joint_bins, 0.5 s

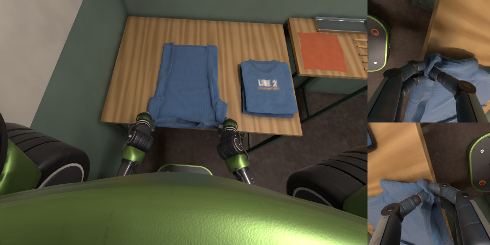R joints -24 -35 124 -45 -42 -121, 365 -172 39, 35 0 -94, -91 21 -35, 0, tips 0 -7 142, 12 7 144, -12 8 144. L joints -17 -36 124 -38 -37 -130, 368 192 41, 35 0 -94, 92 20 35, 0, tips 0 8 143, 12 -7 145, -12 -6 144. Torso joints 655. Base. Camera 85 4 834, 35 3 -94, 7 -100 0

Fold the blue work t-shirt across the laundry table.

126 128 128 127 124 129 0 128 124 130 128 132 130 128 132 130 127 126 128 126 129 131 1 128 133 130 128 123 130 128 123 130 128 128 128 128
